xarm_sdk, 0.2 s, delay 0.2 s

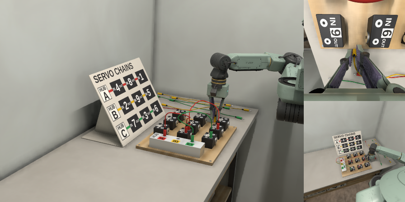R 545 -106 47, 0 -1 -100, 100 0 0, 10. Base. Camera 175 1448 604, 38 -87 -30, -91 -41 3
arm.set_servo_cartesian([544.6, -106.5, 47.4, 179.8, 0.4, 89.8])
arm.set_gripper_position(68)
base.move(0.0, 0.0, 0.0)

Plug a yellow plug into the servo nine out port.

arm.set_servo_cartesian([544.8, -108.9, 62.8, 179.8, 0.4, 89.8])
arm.set_gripper_position(34)
base.move(-0.1, -0.1, 0.0)
